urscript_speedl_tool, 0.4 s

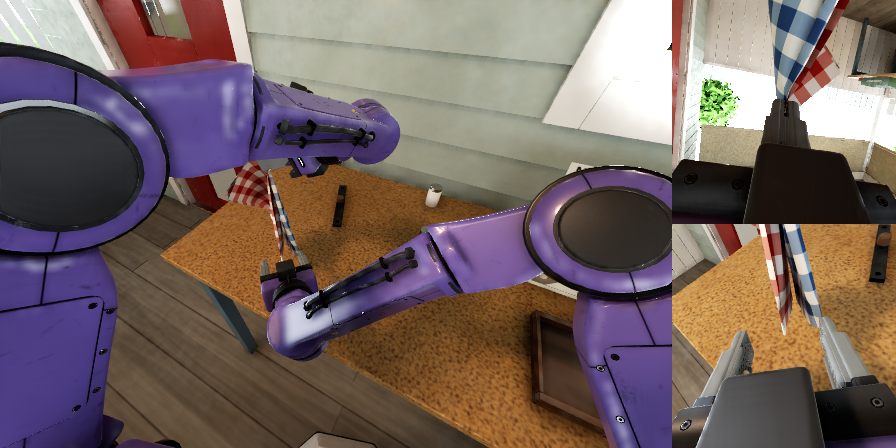R -113 450 336, -30 41 86, 95 0 32, 66. L -132 257 430, -87 41 29, -31 0 -95, 2. Base. Camera 574, 0 70 71, 100 0 0

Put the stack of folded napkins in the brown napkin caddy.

speedl(in_tool([0.000, -0.001, 0.000, 0.00, 0.00, 0.00]), a=5) # right
rq_move(75) # right
speedl(in_tool([0.000, 0.000, 0.000, 0.00, 0.00, 0.00]), a=5) # left
rq_move(254) # left
set_base([0.000, 0.000, 0.000])
